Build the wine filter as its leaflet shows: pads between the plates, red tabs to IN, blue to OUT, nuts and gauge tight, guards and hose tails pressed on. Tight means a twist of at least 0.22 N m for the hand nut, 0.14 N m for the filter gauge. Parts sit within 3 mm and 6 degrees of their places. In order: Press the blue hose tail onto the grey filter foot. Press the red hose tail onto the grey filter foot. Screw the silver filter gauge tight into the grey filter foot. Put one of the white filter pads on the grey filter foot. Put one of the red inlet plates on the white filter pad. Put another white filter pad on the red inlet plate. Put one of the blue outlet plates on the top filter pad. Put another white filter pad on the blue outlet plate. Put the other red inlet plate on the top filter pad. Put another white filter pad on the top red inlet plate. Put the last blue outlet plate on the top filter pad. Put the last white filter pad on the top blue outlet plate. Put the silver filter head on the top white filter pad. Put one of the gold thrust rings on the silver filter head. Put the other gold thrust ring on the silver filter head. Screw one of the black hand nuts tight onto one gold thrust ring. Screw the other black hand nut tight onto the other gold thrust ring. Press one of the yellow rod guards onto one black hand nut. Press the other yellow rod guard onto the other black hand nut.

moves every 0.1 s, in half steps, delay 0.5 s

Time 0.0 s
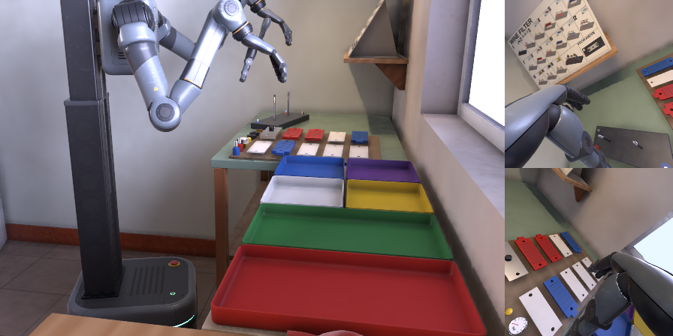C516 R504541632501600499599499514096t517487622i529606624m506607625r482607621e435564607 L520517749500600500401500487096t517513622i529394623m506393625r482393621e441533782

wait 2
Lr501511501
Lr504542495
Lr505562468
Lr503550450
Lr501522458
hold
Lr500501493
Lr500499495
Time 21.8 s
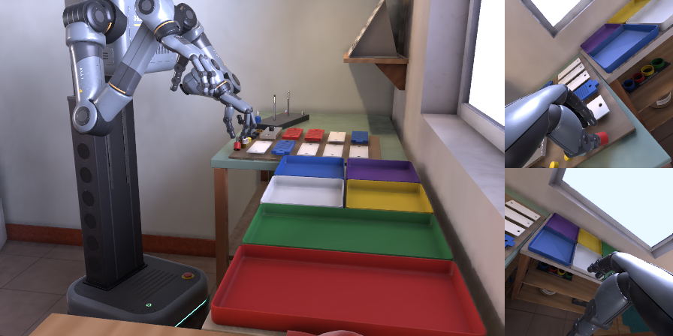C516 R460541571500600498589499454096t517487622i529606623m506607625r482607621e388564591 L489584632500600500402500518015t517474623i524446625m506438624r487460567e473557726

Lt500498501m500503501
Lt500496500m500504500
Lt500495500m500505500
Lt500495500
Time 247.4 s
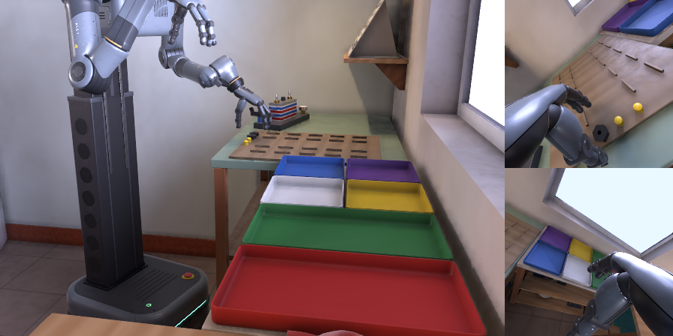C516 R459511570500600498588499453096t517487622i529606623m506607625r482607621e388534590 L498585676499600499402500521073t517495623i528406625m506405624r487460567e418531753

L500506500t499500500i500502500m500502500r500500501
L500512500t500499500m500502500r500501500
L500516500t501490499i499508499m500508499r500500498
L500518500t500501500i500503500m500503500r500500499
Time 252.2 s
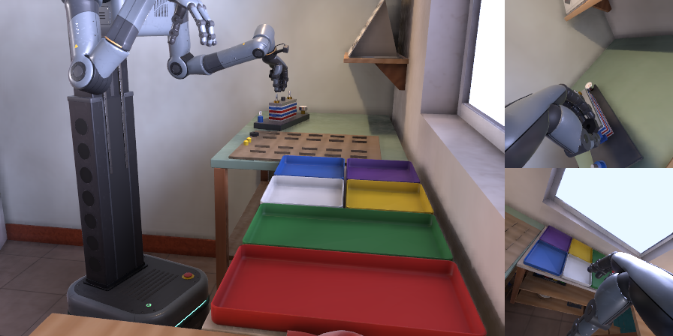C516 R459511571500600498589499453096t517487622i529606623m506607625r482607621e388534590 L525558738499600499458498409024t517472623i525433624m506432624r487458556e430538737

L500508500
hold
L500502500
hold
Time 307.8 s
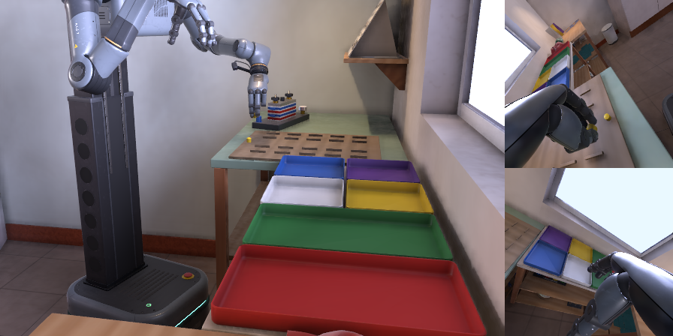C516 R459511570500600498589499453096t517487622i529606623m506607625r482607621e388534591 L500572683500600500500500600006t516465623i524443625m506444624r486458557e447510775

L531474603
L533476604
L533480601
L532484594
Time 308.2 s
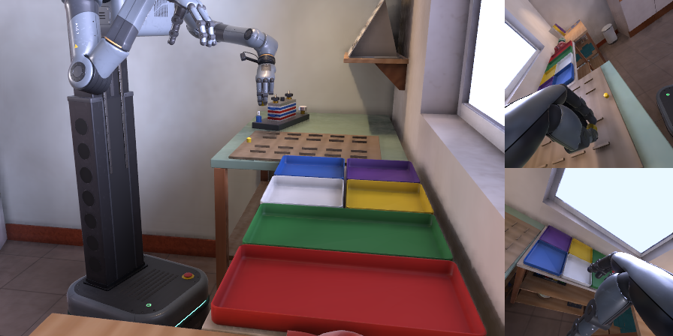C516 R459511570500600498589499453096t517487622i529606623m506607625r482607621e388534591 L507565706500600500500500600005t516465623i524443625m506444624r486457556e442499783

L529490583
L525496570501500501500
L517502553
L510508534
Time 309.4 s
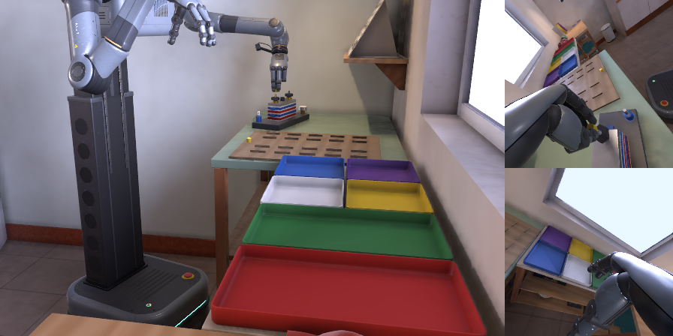C516 R459511570500600498588499453096t517487622i529606623m506607625r482607621e388534591 L519561745499600500500500600005t517465623i524442625m506444624r486457556e439495785

L500502500499500501500
L499504501
L500506500
L500508500
L500508500
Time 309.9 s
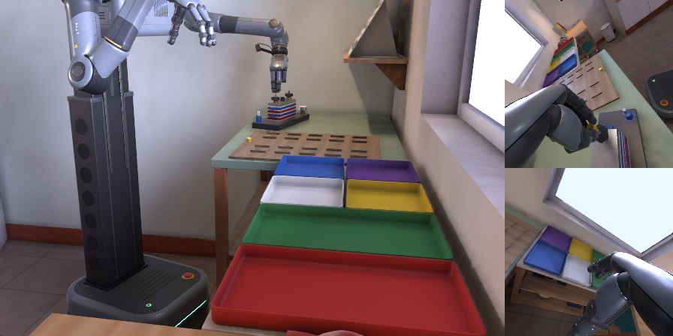C516 R459511570500600498588499453096t517487622i529606623m506607625r482607621e388534591 L519561745499600500500500600005t517465623i524442625m506444624r486457556e439495785

L500508500
L500506500
hold
hold
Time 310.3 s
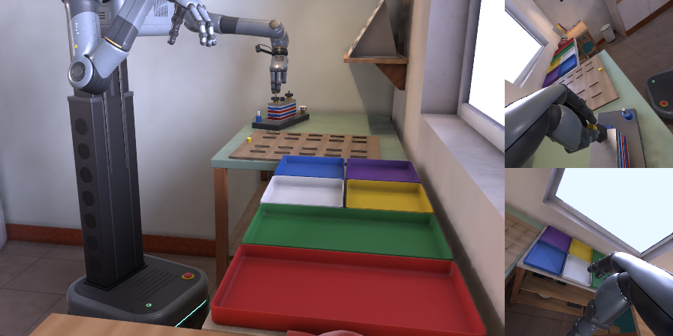C516 R459511570500600498588499453096t517487622i529606623m506607625r482607621e388534591 L519562745499600500500500600005t517465623i524442625m506444624r486457556e440496785

Lt503478491i499515494
hold
hold
L500502500
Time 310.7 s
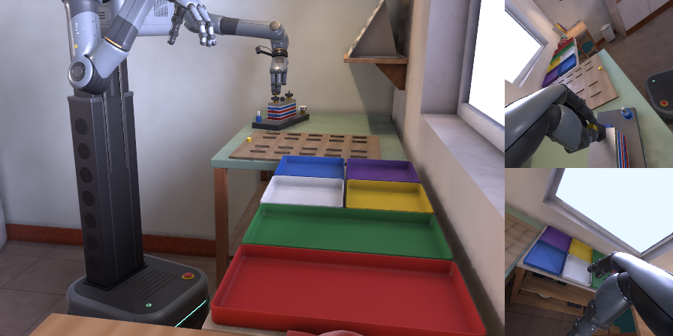C516 R459511570500600498588499453096t517487622i529606623m506607625r482607621e388534591 L519564745499600500500500600005t517465623i524442625m506444624r486457556e440496785

L500504500499500501500
L499508499
L499510499
L499512499
L500514500
L499514501
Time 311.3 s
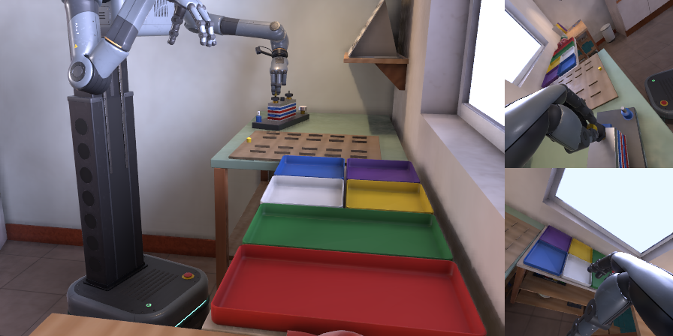C516 R459511570500600498588499453096t517487622i529606623m506607625r482607621e388534591 L519564745498600499500501600005t516465623i524443625m506444624r486457556e440497785

L499514501
hold
hold
hold
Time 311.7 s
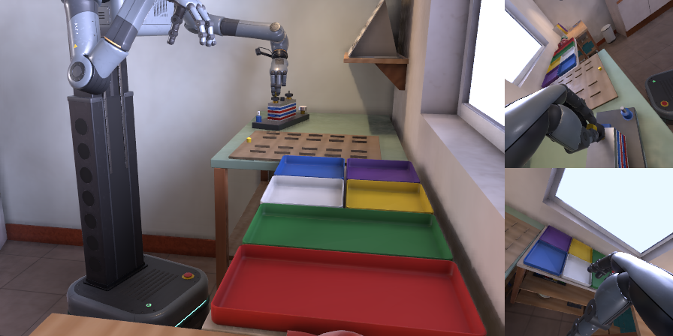C516 R459511570501600498589499453096t517487622i529606623m506607625r482607621e388534591 L519565745499600499500501600005t516466623i524443625m506445624r486457556e440497784

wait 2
L499508501
L499502501t502482494i499511496m500506497
L499500501t502487496i499509497m500504498
L499498501t501490497i499507497m500503498
L499496501t501492498i500506498m500502499
L499494499t501493498e501490504
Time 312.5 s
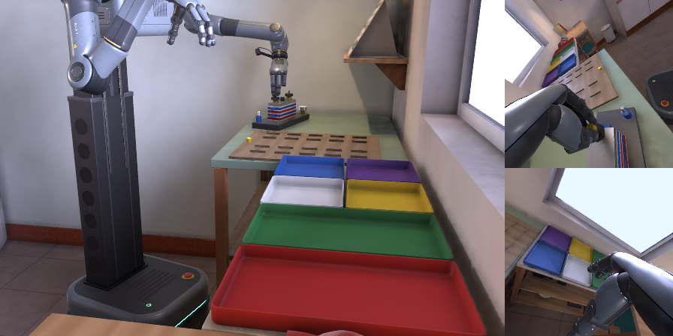C516 R459511570501600498588499453096t517487622i529606623m506607625r482607621e388534591 L519565745499600499500501600005t516466623i524443625m506445624r486457556e440497784

Lt501495499i500505499m500502500
Lt501495499r500500501
Lt501495499m500501499
Lt501496499m500501499r500501502
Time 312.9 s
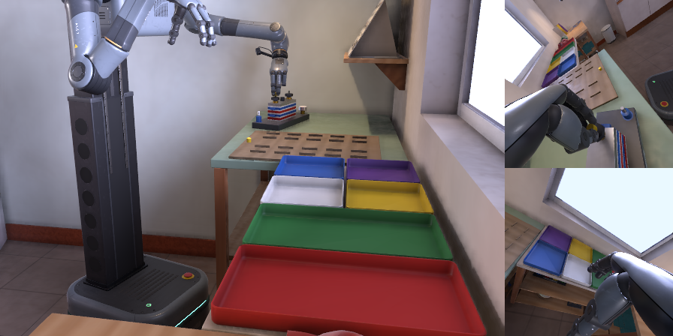C516 R459511570500600498588499453096t517487622i529606623m506607625r482607621e388534591 L519564745498600499500501600007t516466623i524443625m506443624r486457556e440497785

Li500504498r500501502
hold
Lt500496499r500500502
Lm500501500
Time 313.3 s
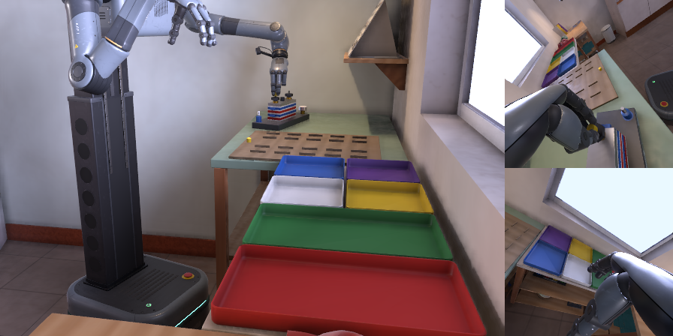C516 R459511570500600498588499453096t517487622i529606623m506607625r482607621e388534590 L519564745498600499500501600008t516467624i524443625m506443625r486457557e440496785

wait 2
Li500503499
L499496501t500498500i500502500m500501500
L499494501t500501500i500499500m500499500
hold
L500494500t500502500i500499500m500499500
L499482499t500503500i500498500m500498500
L497468494t500504500i500497500m500497500
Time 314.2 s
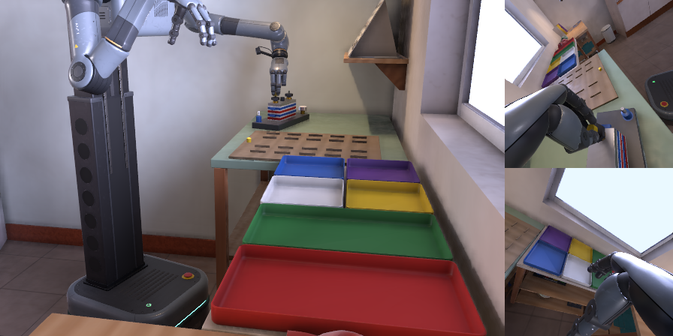C516 R460511570500600498589499453096t517487622i529606623m506607625r482607621e388534590 L519564745498600499500501600009t516468624i524442625m506442625r487458560e440496785

L492466477t500508500i501490500m500490500r500501503
L484474454t501507500i501490500m500490500r500501504
L475490427t501504500r500501505
L467504407
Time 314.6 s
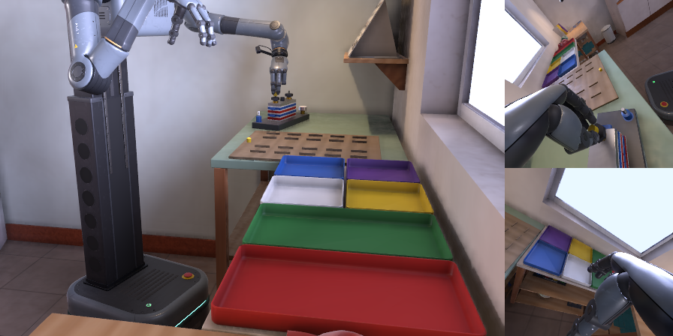C516 R459511570500600498589499453096t517487622i529606623m506607625r482607621e388534590 L519562745498600499500501600013t516470624i525440625m506441625r487458560e440495785

L464516399501500499500m500499499e501502499
L466526397r500500501
L466532397
L467534399
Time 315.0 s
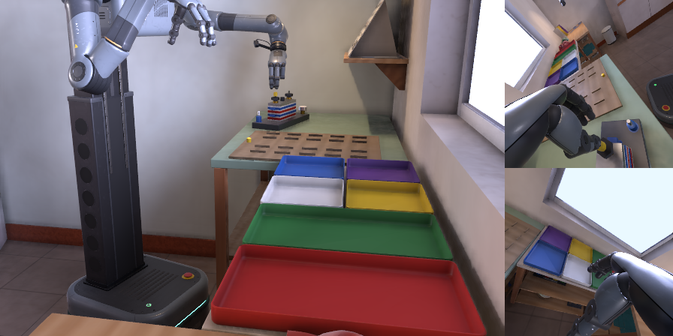C516 R459511570500600498589499453096t517487622i529606623m506607625r482607621e388534590 L516556736498600499500501600030t517477624i526430625m506430625r487459564e438494786

L470536399
L473538399t500498500i500502500m500502500
L471538400500500497500t500496499i500503499m500501500
L470540402t500498500i500502500m500501500
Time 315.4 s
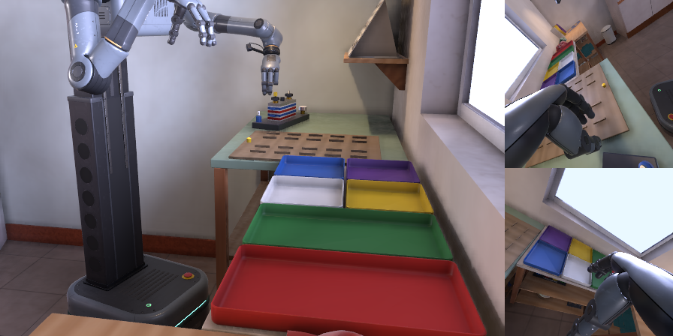C516 R459511570500600498588499453096t517487622i529606623m506607625r482607621e388534591 L507563711498600500500500600032t517477624i526429625m506429624r487460566e440496785

L467542402m500501500
L468544403
L474546417
L479546437
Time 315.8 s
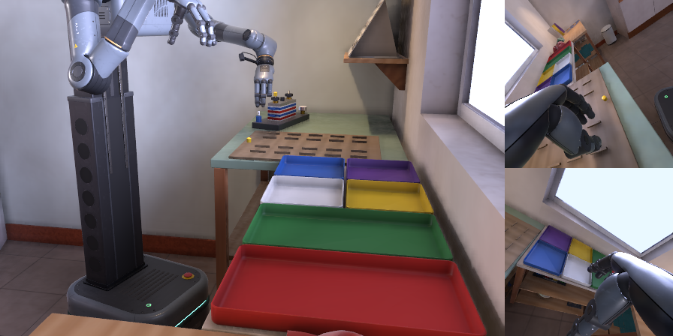C516 R459511570500600498588499453096t517487622i529606623m506607625r482607621e388534591 L501571690499600501500499600027t517475623i525432624m506431624r487460566e447503780

L485542459
L492534474
L497518489
hold
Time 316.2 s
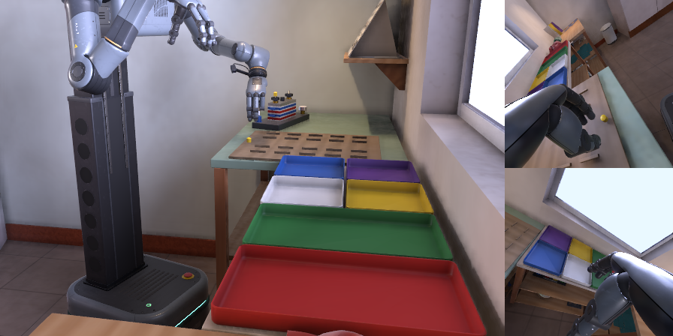C516 R459511570500600498588499453096t517487622i529606623m506607625r482607621e388534591 L496579672499600501500499600027t517475624i525432625m506431624r487460566e450516769

L499500501
hold
L500502500
L500510500
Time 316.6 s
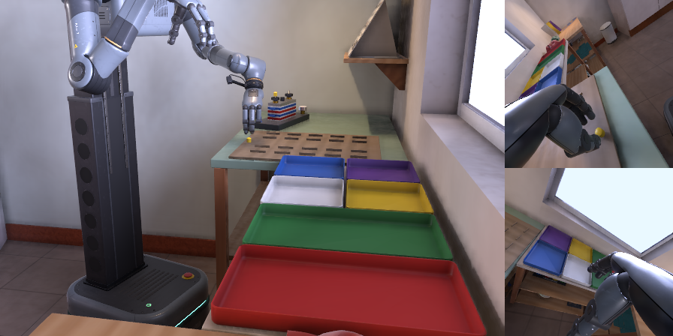C516 R459511570500600498588499453096t517487622i529606623m506607625r482607621e388534591 L494586666499600501500499600027t517475624i525432625m506431624r487460566e450521764

L499518501e493508493
L499522501
L499522501
L500520500
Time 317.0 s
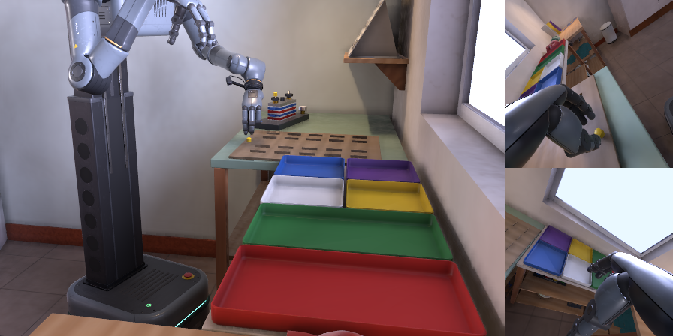C516 R459511570500600498588499453096t517487622i529606623m506607625r482607621e388534591 L494586666499600500500500600027t517475624i525432625m506431624r487460566e450521764

L501518499t500497500i500504500m500502500
L501512499t500495500i499506500m500504500
L500506500t500495500i499506500m500504500
Lt500495500i499506500m500504501
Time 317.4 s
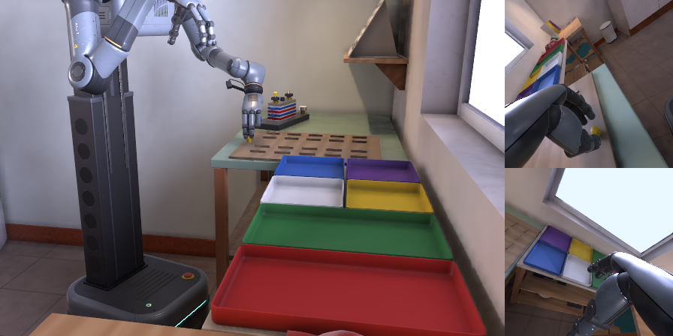C516 R459511570500600498589499453096t517487622i529606623m506607625r482607621e388534591 L493591666499600501500499600027t517475624i525432625m506431624r487460566e449523763

Lt500495500i499506499m500504500
Lt500495500i499507500m500505500
L500498500t500498500i500504500m500506500
L500486500t500501500i500500499m500505500
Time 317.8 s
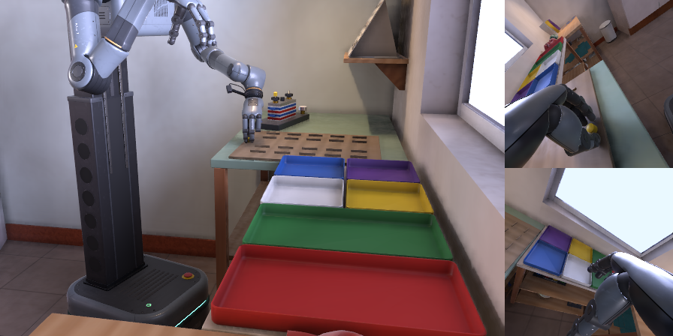C516 R459511570500600498588499453096t517487622i529606623m506607625r482607621e388534591 L494593666499600500500500600018t517471624i525437625m506435624r487460566e449523762

L500474500m500506500
L500468500t501491498i499506499m500502499
L499468501t502481494i499511498m500505497r500500498
L499480501500502500500t502481494m500505496r500500497
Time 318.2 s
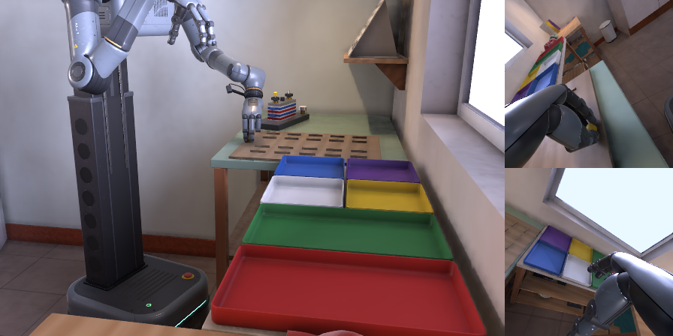C516 R459511570500600498588499453096t517487622i529606623m506607625r482607621e388534591 L493593666499600500500500600010t517468624i524442626m506441625r487460566e449523762

L500492500t502481494i499511496m500507496r500500497
Lt502481493i499512495m500508496r500500497
Lt503480493r500500497
L501498501m500509496r500500497
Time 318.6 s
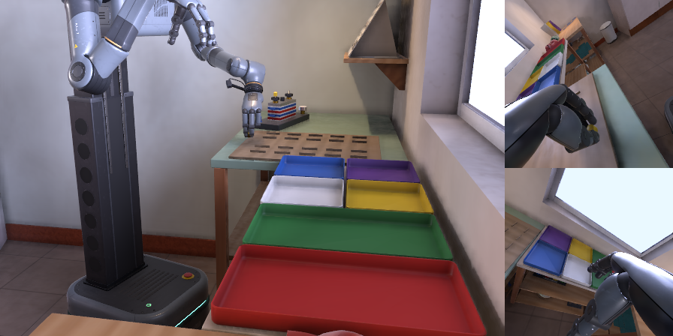C516 R459511570500600498588499453096t517487622i529606623m506607625r482607621e388534591 L493587666500600500500500600007t517467624i524443625m506443625r487460566e449522764

L505482511t504479492i499512495r500500497
L511466526
L521454549t504478492m500509495r500499498
L532448569i499513495m500510495r500499498e500452547
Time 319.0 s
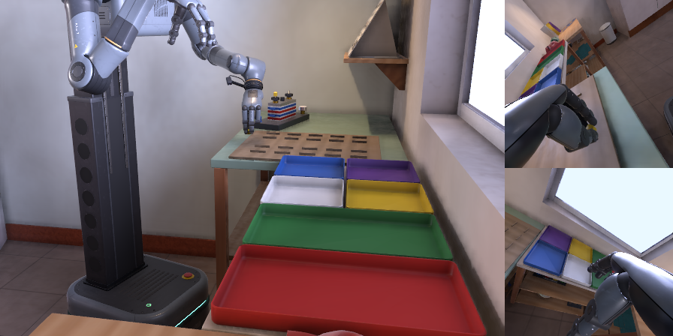C516 R459511570500600498588499453096t517487622i529606623m506607625r482607621e388534591 L493586666499600500501500600006t515466624i524444625m506442624r487459562e450521764

L538450580t505477491
L540456586t505474490i499515494m500511495r500499499
L544462590500502500500
L546466592r500499499
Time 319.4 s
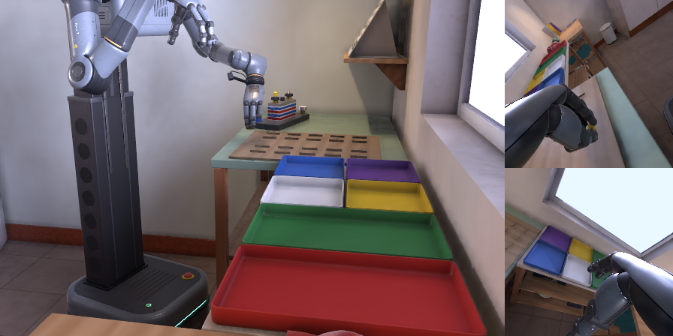C516 R459511570500600498588499453096t517487622i529606623m506607625r482607621e388534591 L496580672500600500501500600006t516465623i524444625m506442625r487459559e450516769

L546470592m500512494
L546472592
L544470593
L542468596
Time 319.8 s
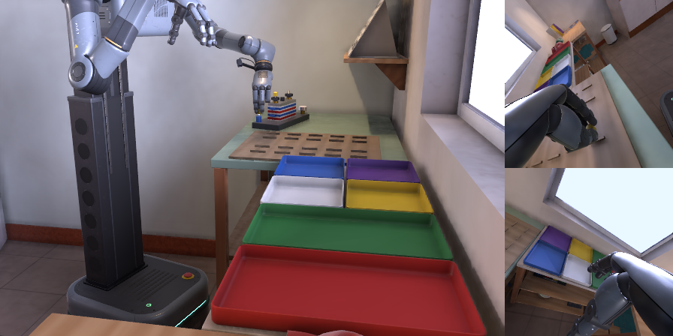C516 R459511570500600498589499453096t517487622i529606623m506607625r482607621e388534591 L505570690500600500501500600005t516465623i524444625m506442624r487458557e450504779

L539472601
L539478604
L537484603
L534488603
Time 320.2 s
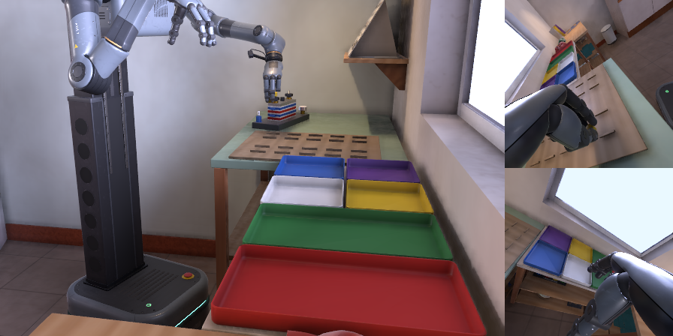C516 R459511570500600498589499453096t517487622i529606623m506607625r482607621e388534591 L514563710500600500502500600005t516465623i524444625m506442625r486457556e447496783

L533490601
L531492603
L530496601501498501500
L529502597
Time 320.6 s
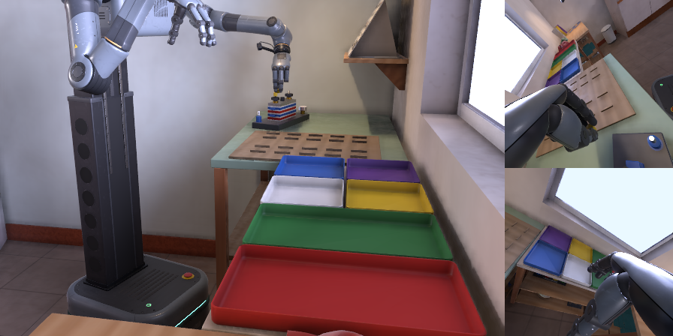C516 R459511570500600498589499453096t517487622i529606623m506607625r482607621e388534591 L523558732500600500502500600005t516465623i524445625m506442625r486457556e446493785

L525506587
L521508571
L516512551503500500500
L509514536e519496493
